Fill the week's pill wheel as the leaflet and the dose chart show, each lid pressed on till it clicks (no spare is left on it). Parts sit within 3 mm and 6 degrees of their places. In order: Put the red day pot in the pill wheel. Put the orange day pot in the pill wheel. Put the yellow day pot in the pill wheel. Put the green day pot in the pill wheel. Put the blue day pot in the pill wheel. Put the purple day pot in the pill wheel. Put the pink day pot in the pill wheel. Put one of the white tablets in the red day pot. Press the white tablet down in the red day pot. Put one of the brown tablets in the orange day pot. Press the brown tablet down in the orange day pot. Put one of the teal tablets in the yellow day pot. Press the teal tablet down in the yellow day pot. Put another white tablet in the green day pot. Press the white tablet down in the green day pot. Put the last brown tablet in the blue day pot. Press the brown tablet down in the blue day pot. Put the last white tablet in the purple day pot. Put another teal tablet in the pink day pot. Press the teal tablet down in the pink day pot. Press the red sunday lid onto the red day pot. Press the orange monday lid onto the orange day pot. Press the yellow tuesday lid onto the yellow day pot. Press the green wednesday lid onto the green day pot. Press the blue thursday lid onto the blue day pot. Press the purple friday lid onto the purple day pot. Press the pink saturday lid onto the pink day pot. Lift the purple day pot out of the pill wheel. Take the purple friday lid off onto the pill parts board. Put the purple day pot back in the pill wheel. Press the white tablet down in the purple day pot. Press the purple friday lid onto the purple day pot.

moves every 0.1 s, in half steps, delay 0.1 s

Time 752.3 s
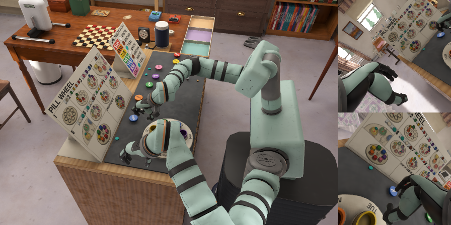C546 R473698446500600500412500548018t514518590i514560592m505536562e530669501 L477664363500600500596500471045t513489605i518431606m503432605e536647297

R498496607502526500500t500499500i500498500
R498496607502526500500t501500500m500500501
R499496605502526500500e528506546
R499496605500526498500t501504500i500499500e529508542
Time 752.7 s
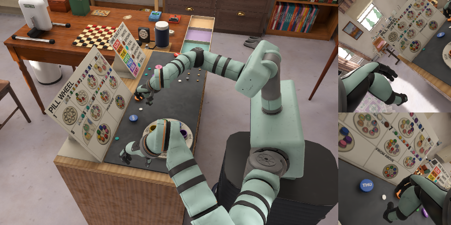C546 R472698467500600501422500562017t514518590i514558591m505537562e535667511 L477664363500600500596500471045t513489605i518431606m503432605e536647297

R498498607500526498500t500507498i501492497m500500499e528506538
R499496605502526500500t500502500i500499500m500501500
R499498605502526500500t500504499i501496499m500500499
R499496605502526500500t500499501i499504501m500500501
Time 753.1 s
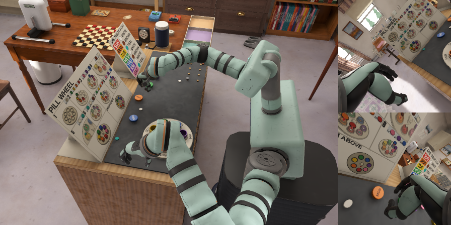C546 R471698490501600501435500576009t514523589i515553590m505537562e542668520 L477664363500600500596500471045t513489605i518431606m503432605e536647297

R499498605502526500500
R499498605502526500500i499503501
R499498603502524500500
R499508595502522500500
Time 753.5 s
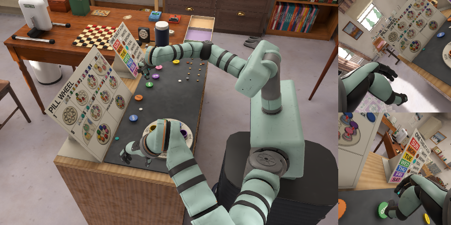C546 R470698513501600501452500588012t514523590i514557591m505536563e547668526 L477664363500600500596500471045t513489605i518431606m503432605e536647297

R500520584502520500500
R500534568502518500500
R502544552502514500500
R502544533501508502500
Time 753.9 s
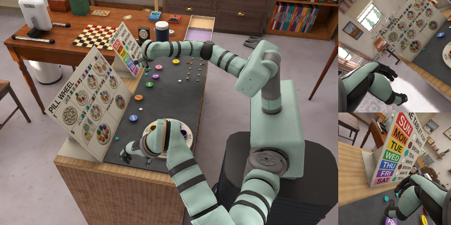C546 R469702532502600501466500594012t514522590i514557592m505537563e549670528 L477664363500600500596500471045t513489605i518431606m503432605e536647297

R502538519501504502500
R502524507
R502512500
R502504499
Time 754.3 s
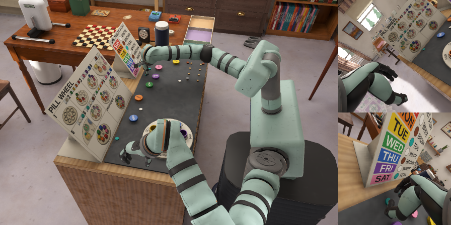C546 R469711538501600502470499596012t514522590i514557592m505537563e550674528 L477664363500600500596500471045t513489605i518431606m503432605e536647297

hold
hold
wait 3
R503496497
hold
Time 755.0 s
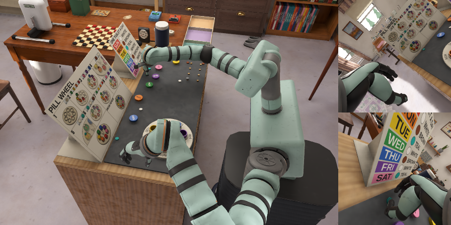C546 R469712537501600502470499595012t514522590i514557592m505537563e550675528 L477664363500600500596500471045t513489605i518431606m503432605e536647297

hold
hold
R509500498
R513504497
R511506499
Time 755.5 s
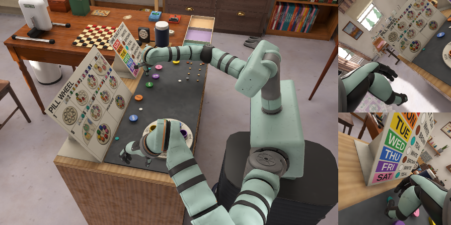C546 R469712537501600502470499595012t514522590i514557592m505537563e550675529 L477664363500600500596500471045t513489605i518431606m503432605e536647297

R504508499
R502508499
R502508499
R502504500
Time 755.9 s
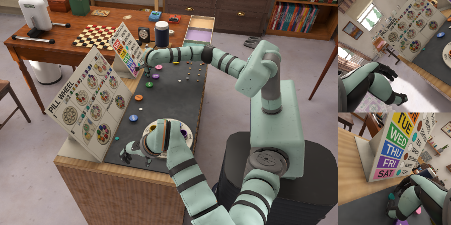C546 R470715537501600502470499595012t514522590i514557592m505537563e551676529 L477664363500600500596500471045t513489605i518431606m503432605e536647297

R502500500
R502500499
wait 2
Rt500505500i500495500
R502502500
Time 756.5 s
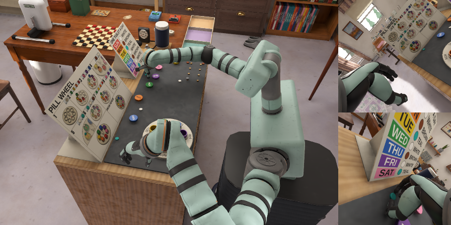C546 R470715537501600502470498595012t514522590i514557591m505537563e551676529 L477664363500600500596500471045t513489605i518431606m503432605e536647297

hold
Ri500496500
Rt500499500i500500501
Rt500498500i500499500m500500499
Rm500500498
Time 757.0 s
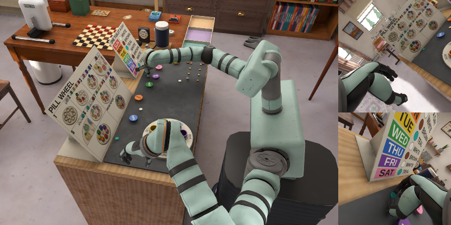C546 R470716537501600502470498595006t514526590i515552591m505537563e551677529 L477664363500600500596500471045t513489605i518431606m503432605e536647297

R502498499t501500500i500499500m500500497
R502496499
R502494499
R502490499
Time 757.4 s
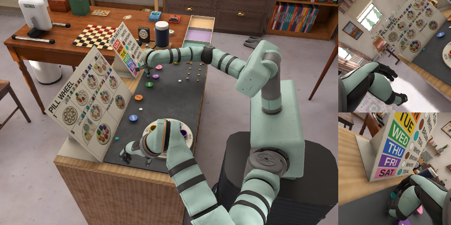C546 R470716537501600502470499595007t515525590i515552591m505537560e551677529 L477664363500600500596500471045t513489605i518431606m503432605e536647297

R503480497t500501500i500499500m500500499
R505468489500498500500
R508458475500494500500
R508452461499492498500i500498500
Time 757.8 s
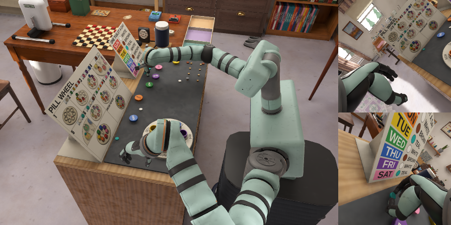C546 R470712536501600502470499595006t515525590i515552591m505537559e551675529 L477664363500600500596500471045t513489605i518431606m503432605e536647297

R510454443499488498500
R512458425498484500500
R514466411497482497500t499502499
R516476401497478497500
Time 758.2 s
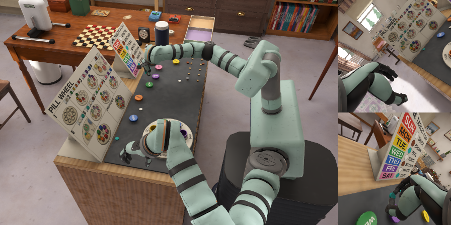C546 R472703523501600501461499592006t515525590i515551592m505536559e550670529 L477664363500600500596500471045t513489605i518431606m503432605e536647297

R516484395497478497500
R516492393497478497500
R516496395497478497500
R516498393497478497500e469502468
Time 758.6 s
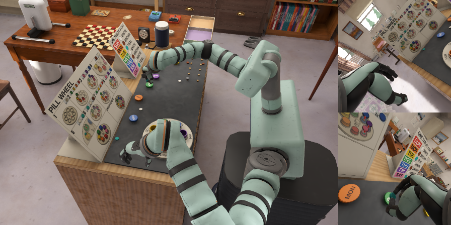C546 R475700501503600500447501584005t514526590i515551592m505536559e546667525 L477664363500600500596500471045t513489605i518431606m503432605e536647297

R516498393495476497500
R516498395495476497500
R518496395497478497500
R518496395497478497500e465500450
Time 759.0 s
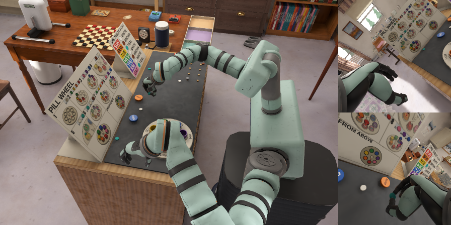C546 R479700478505600499433505574005t514526590i515551592m505536559e540665518 L477664363500600500596500471045t513489605i518431606m503432605e536647297

R516496395497478497500e464506446
R516496395496478499500e467500442
R516500403496478499500e472488446
R516502411497480497500
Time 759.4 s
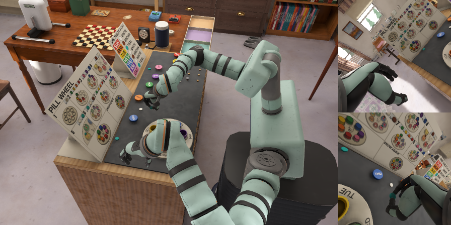C546 R482700451507600498420507560005t514526590i515551592m505536559e531662503 L476664363500600500596500471045t513489605i518431606m503432605e536647297

R512506425497484497500t501501500i501498499
R510508441496486499500
R510512459498490501500
R508512475498494500500
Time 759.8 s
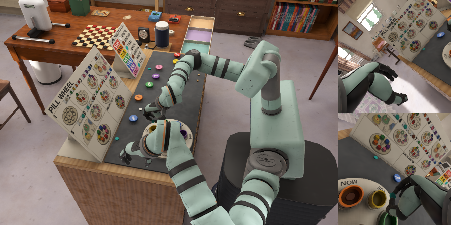C546 R484702437509600498414509550005t514526590i515551592m505536559e528662495 L477664363500600500596500471045t513489605i518431606m503432605e536647297

R505508489
R503502497
R502500500
hold
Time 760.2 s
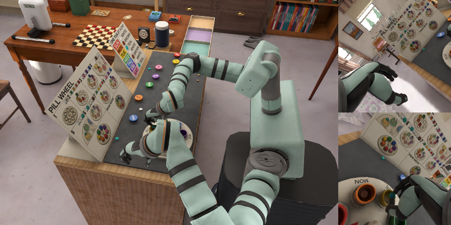C546 R485704433510599497413510548006t515526590i516551592m505536559e527664493 L477664363500600500596500471045t513489605i518431606m503432605e536647297

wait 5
R503496503
hold
R501498502
hold
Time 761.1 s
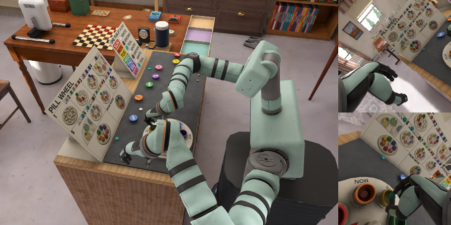C546 R485704433510599497413510548006t515526590i516551592m505536559e527664493 L477664363500600500596500471045t513489605i518431606m503432605e536647297

hold
R504500501
R504504501
R502504500t500501500i500499500
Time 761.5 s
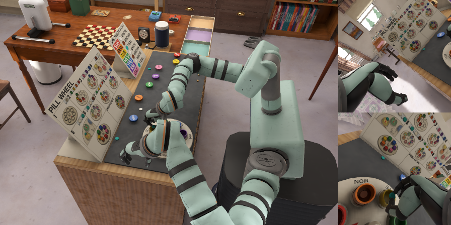C546 R485705433510599497413510548006t515526590i516551592m505536559e527665493 L477664363500600500596500471045t513489605i518431606m503432605e536647297

Rt500499500i500501500
Rt500498500i500502500
Rt500498500i500502500
Rt500497500i500503500
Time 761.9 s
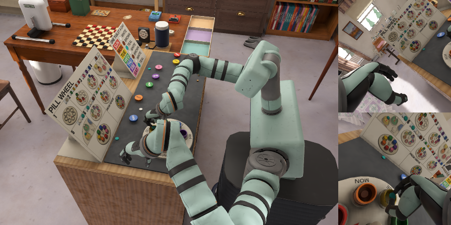C546 R485705433510599497413510548007t515525590i516552592m505536559e527665493 L477664363500600500596500471045t513489605i518431606m503432605e536647297

Ri499504500m500500501
Rm500500502
Rm500500503
hold
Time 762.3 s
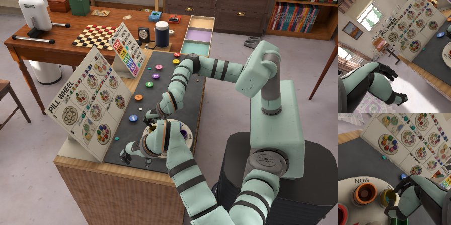C546 R485705433510599497413510548012t515522590i515556592m505536560e527665493 L477664363500600500596500471045t513489605i518431606m503432605e536647297

hold
hold
R501492502500500502500t499495500i499506499
R500486502t498489501i498511499
R497482503500498502500t498487503i498516503
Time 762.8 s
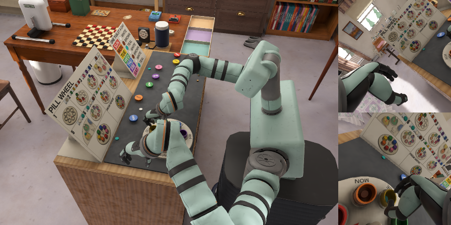C546 R485705433509600497413510548013t514521590i514557592m505536562e527665493 L477664363500600500596500471045t513489605i518431606m503432605e536647297

R495482505501498502500t499484509i499517511
R493482504501498504500t500485512i500514512e499508498
R490484506501498504500
R488488507501496504500
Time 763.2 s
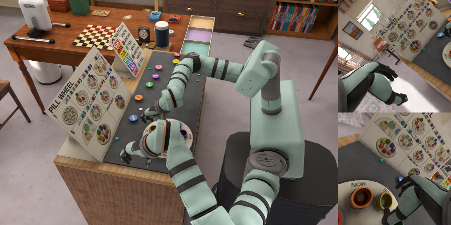C546 R483702434507600498412508547041t513504599i512578601m505536562e527664493 L477664363500600500596500471045t513489605i518431606m503432605e536647297

R486492507501496504500i500500501
R486494505501496504500
R486496505502496507500
R488498505
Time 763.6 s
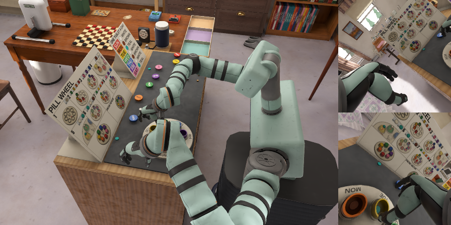C546 R479700435505600499410505544048t513499604i513580604m505536562e527666494 L477664363500600500596500471045t513489605i518431606m503432605e536647297

R488500505501498504500
R491500504501498504500
R495502503501498504500
R499502504
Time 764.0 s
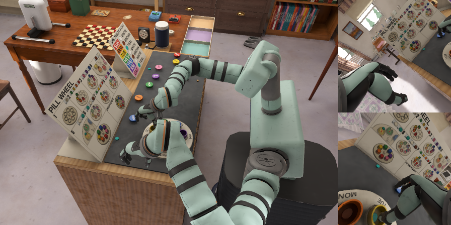C546 R476701436501600500410501543048t513498604i513580604m505536562e527668493 L477664363500600500596500471045t513489605i518431606m503432605e536647297

R501500502500498502500
R501500502
R501502502
R502510500
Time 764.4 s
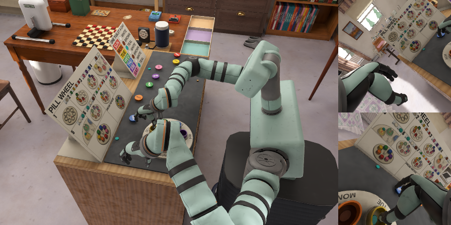C546 R475702436500600500409500542048t513498604i513580604m505536562e527670494 L477664363500600500596500471045t513489605i518431606m503432605e536647297

R504520501
R504520501
R502514500
R501508504
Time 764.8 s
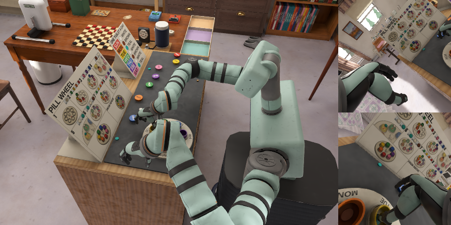C546 R475706436500600500409500542048t513498604i513580604m505536562e527672494 L477664363500600500596500471045t513489605i518431606m503432605e536647297

R501502506
R498502510
R495500511t499501500
R498492508e500508500
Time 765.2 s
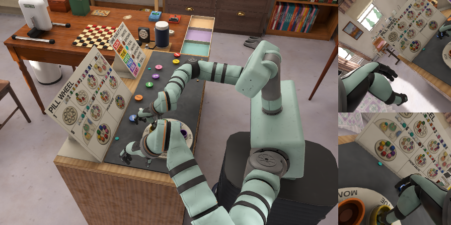C546 R475707437500600500409500542050t514497603i513580604m505536562e527673495 L477664363500600500596500471045t513489605i518431606m503432605e536647297

R501482502e499500496
R504474501e499490496
R504470501e499488496
R504480501
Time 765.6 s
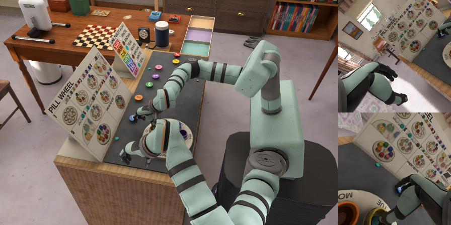C546 R474704438500600500409500542048t513498603i513580604m505536562e527672495 L476664363500600500596500471045t513489605i518431606m503432605e536647297

hold
hold
R501494504500502500500t500501499i500498497
R502492509t500506494i500492490
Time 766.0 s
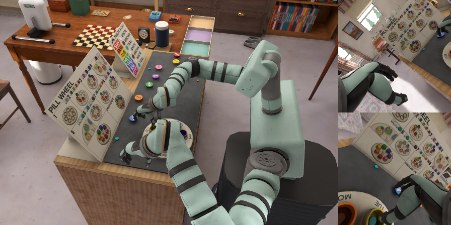C546 R474702438500600500409500542048t513498603i513580604m505536562e527671495 L477664363500600500596500471045t513489605i518431606m503432605e536647297

R500490516500504500500t500512488i500488488
R498488524500508500500t500512488i500489490
R496488534500510500500t501510492i501490495
R494490540500512500500t501509497i501491499
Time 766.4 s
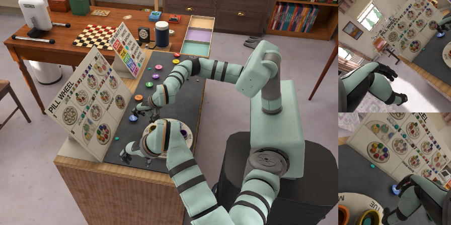C546 R473701441500600500411500545031t513509594i513568593m505536562e528669496 L477664363500600500596500471045t513489605i518431606m503432605e536647297

R493492546502514500500t501511499i501495500
R492494550502516500500t500504500i500495500
R494496550502516500500i501496500
R494496550502516500500
